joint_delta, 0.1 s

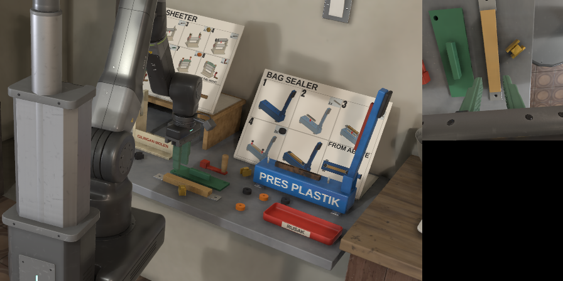R joints 0 36 110 0 34 103, 431 -65 71, 0 0 -100, -97 23 0, 31. Torso joints 461. Base. Camera -1113 -568 866, 88 24 -40, 30 -95 10

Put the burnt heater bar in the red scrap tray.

R531461467500573469500 B500500500
